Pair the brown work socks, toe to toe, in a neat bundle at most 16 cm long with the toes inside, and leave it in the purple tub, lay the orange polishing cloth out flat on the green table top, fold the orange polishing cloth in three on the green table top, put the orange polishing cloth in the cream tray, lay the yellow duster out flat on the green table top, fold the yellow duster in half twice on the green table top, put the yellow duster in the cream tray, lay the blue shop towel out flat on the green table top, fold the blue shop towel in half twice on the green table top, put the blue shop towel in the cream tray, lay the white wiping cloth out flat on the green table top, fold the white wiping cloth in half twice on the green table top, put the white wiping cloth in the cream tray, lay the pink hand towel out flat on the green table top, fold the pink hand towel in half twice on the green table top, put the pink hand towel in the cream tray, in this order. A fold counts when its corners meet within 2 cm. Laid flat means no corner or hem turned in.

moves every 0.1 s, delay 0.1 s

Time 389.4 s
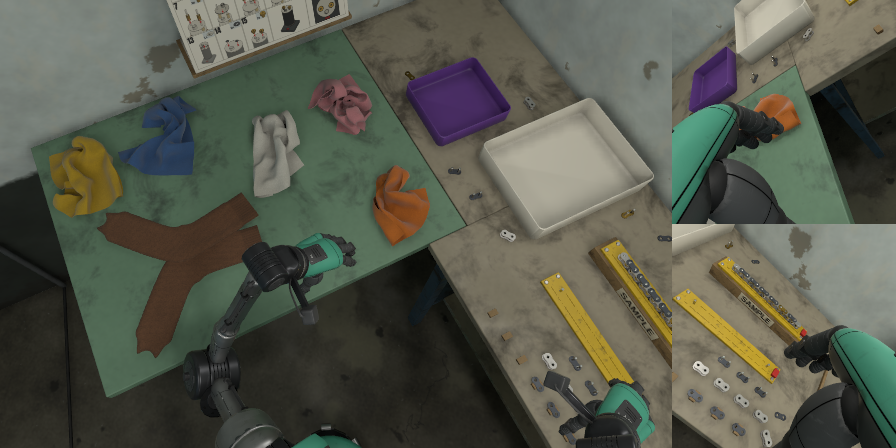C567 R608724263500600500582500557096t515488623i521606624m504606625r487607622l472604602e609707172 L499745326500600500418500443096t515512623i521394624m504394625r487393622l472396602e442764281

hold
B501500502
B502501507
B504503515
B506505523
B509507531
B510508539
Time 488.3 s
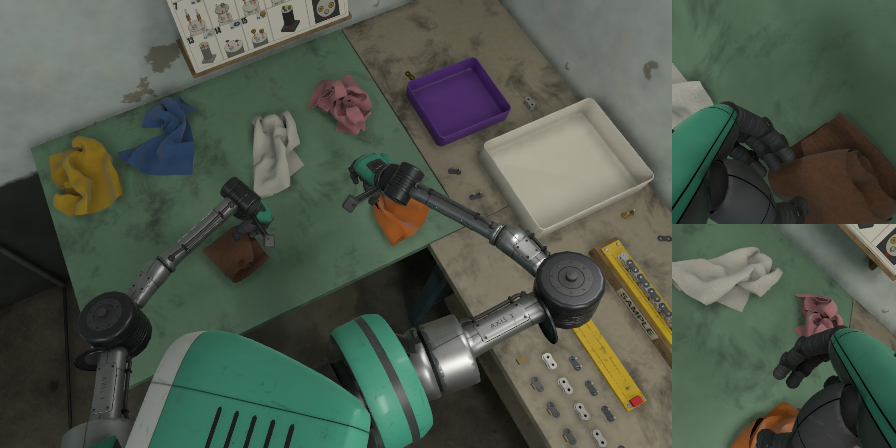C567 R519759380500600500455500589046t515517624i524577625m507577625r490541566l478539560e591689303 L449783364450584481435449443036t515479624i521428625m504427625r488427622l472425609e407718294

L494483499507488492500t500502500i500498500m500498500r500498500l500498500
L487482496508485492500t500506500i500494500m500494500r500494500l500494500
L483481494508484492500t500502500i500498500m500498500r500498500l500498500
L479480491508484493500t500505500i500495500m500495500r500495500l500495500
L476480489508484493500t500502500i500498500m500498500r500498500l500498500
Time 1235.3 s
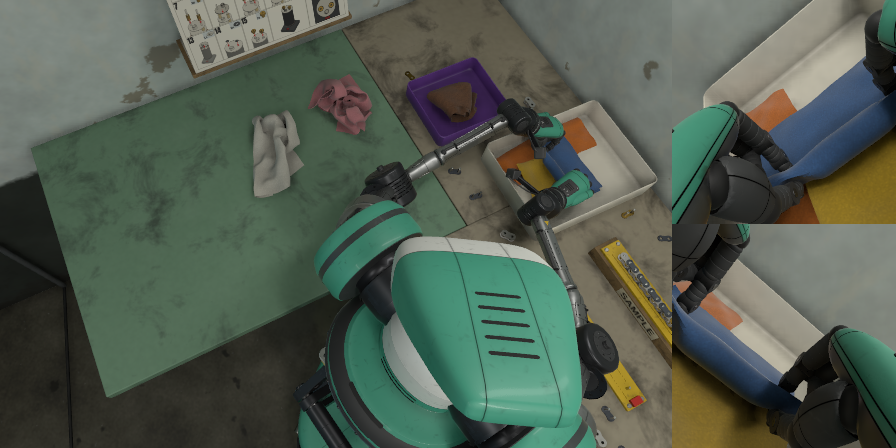C567 R651795399541588526572452550000t514535624i517556624m507545563r490543556l478542551e622751290 L637794427515599498406514468000t517462624i516444626m507456567r490458559l478459554e533762383

hold
hold
hold
L500500499
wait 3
R499501499 L499500499t499495499r500500501
R499502499e502497500 L498501499t499499499i500502499m500501503r500500502l501501502
R498502498t502507498i500495498m500500502r500499502l500499501 L497501499t498504500i499496500m500501505r500500504l501502503
R498501498t502500500i499502500m500500504r500499503l501499503e504495500 L496500499t499503500i500497500m500499504r499500504l500501502
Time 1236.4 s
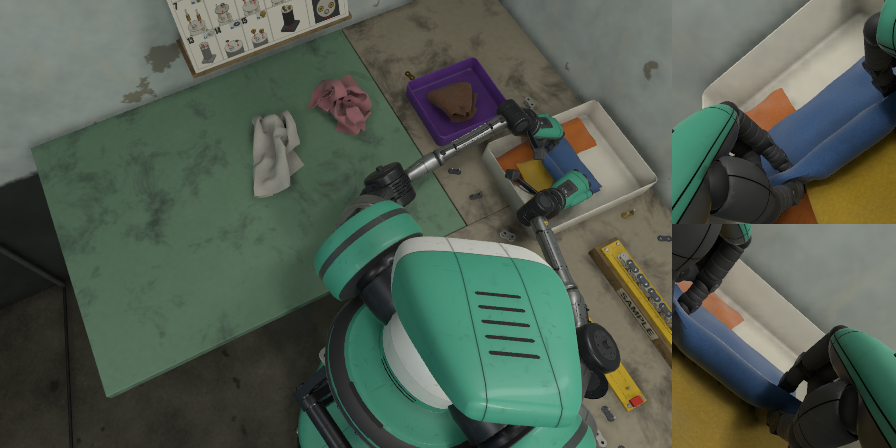C567 R650795399540588526572452551000t514535624i517556624m507545563r490543556l478542551e622750290 L637794427515599498406514468000t516463624i516443625m507456569r490459561l479460555e533763383

R497501497t501493501i498510501m500498508r500498508l501498507 L496499498t499508500i499492500m499499503l500500502
R497500497t501495501i499506501m499499508r500498507l500499505 L496499498t500503500i500497500m499500502r500500502l500500502
R495500497t500493501i499508501 L495499497t500506500i499494500
R494499497t501497500i500502500r500500502l500500502 L493499497t500502500i500498500m500501501l500500502
R493497497t501495500i500502500m500500502r500500502 L492498496t500504500i500496500r500501501
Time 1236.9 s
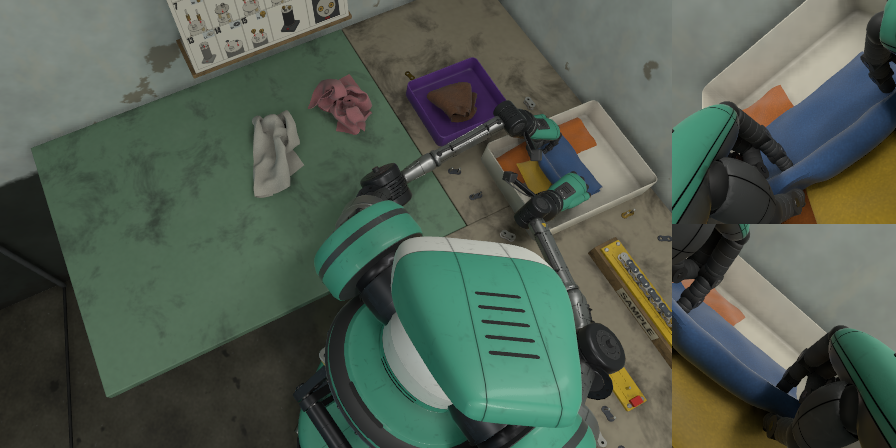C567 R649796398540588526572452550010t515530625i515566626m506543573r490540565l478540557e623750289 L635794426515599498406514468010t515471624i515436625m506456574r490459565l479461559e530764383

R492497496t500496500 L492496496
R491496495t500497500l500500501 L492495496i499498500r500501501
R491495495i500502500 L492495496i499498500
R492491496 L491492496t500501500
R493488496 L492488496
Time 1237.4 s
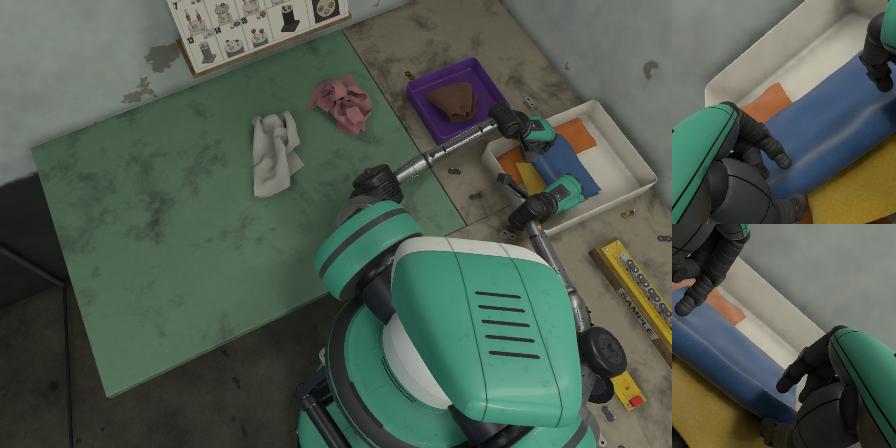C567 R644794396540588526572452550015t515526624i515567625m506543574r490540566l478539559e624751287 L631792424515599498406514468014t515474624i515433625m506457574r490460566l479461560e525765383

R494484497 L493483497t500501500
R495480498e506493500 L496480498t500501500i500499500
R498477499 L498477499
R500475500t500499500i500501500 L500475499t500501500
R502473500 L501472501
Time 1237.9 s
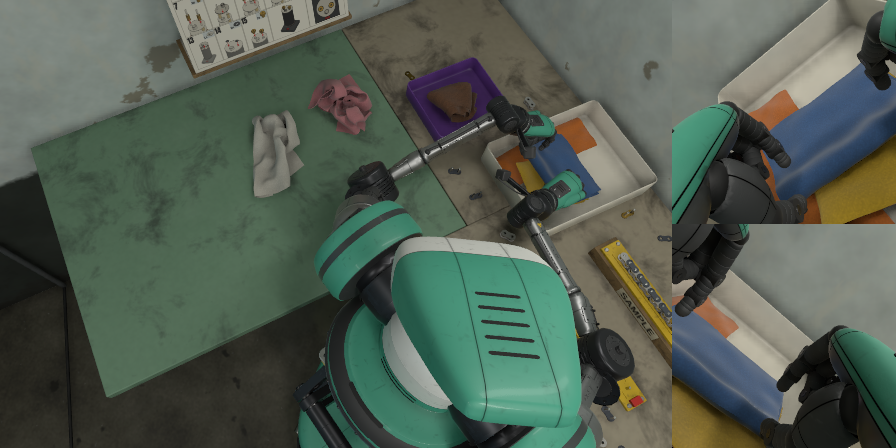C567 R642785394540588526572452550015t515525624i515568625m506543574r490540566l478540559e627748286 L628783423515599498406514468016t515475624i515432625m506457574r490460566l479461560e524763385

R502470501 L502469502i500499500
R504468502e506485503 L504467502
R505467503 L505467502
R504477502 L504478501
hold
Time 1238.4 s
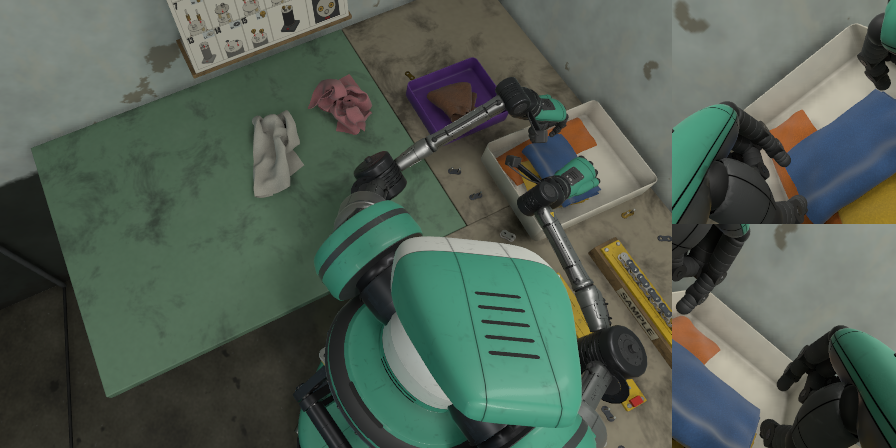C567 R644769395540588526572452550016t515525624i516569625m506543574r490540566l478540559e630742288 L630767424515599498406514468017t515475624i515431625m506457574r490460566l479461560e529757388

hold
L500499500
hold
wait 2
B499501503
B498502510
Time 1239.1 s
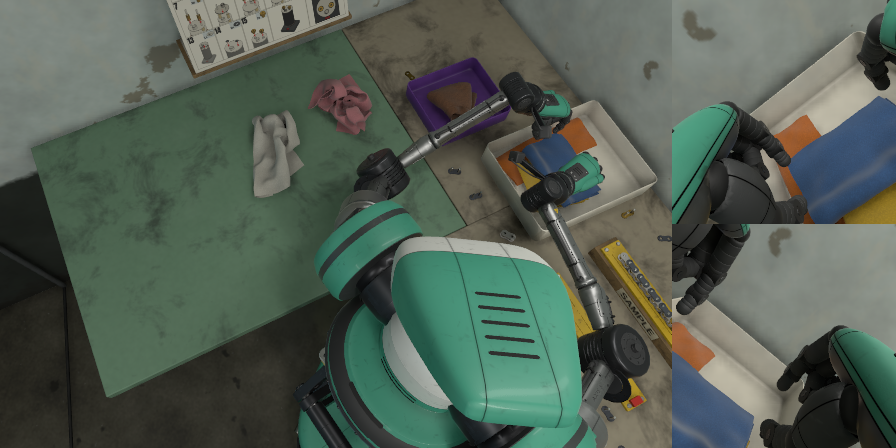C567 R644769396540588526572452551016t515525624i516569625m506543574r490540566l478540559e630742288 L630767424515599498406514468017t515475624i515431625m506457574r490460566l479461560e529757388

B496503519
B495504527
B493505534
B491506542
B489507550
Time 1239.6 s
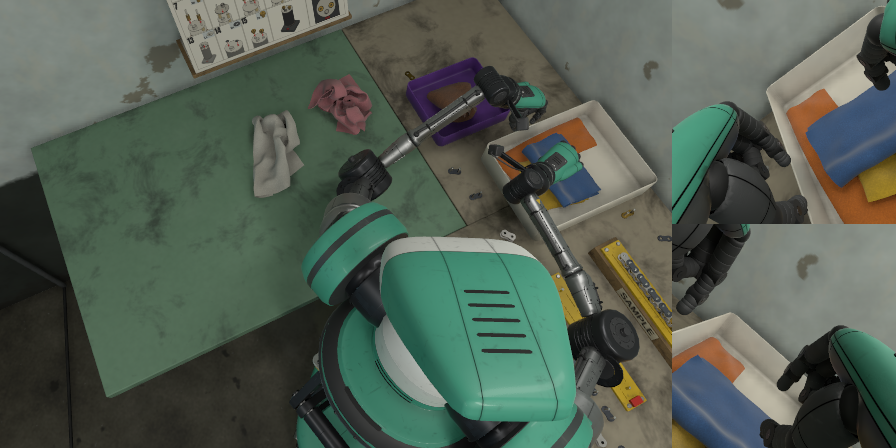C567 R628769406537588530566452558016t515525624i516569625m506543574r490540566l478540559e625742297 L612767432515599499410514459017t515475624i515431625m506457574r490460566l479461560e515757387

B488509556
B487510562
B485510568
B484511574
B483511578
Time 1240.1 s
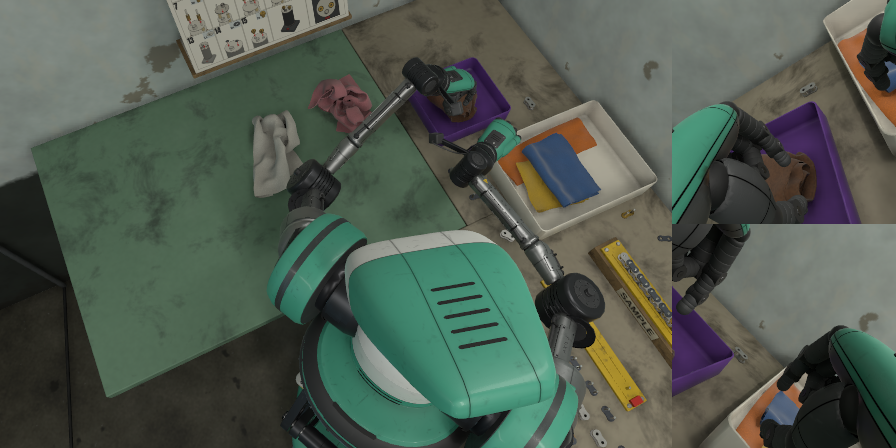C567 R590769422530588537552452571016t515525624i516569625m506543574r490540566l478540559e611742315 L568767444515599503421514440017t515475624i515431625m506457574r490460566l479461560e483757378

B483512582
B481512585
R500499499501500500500 B481513588
B480513590
B481513591
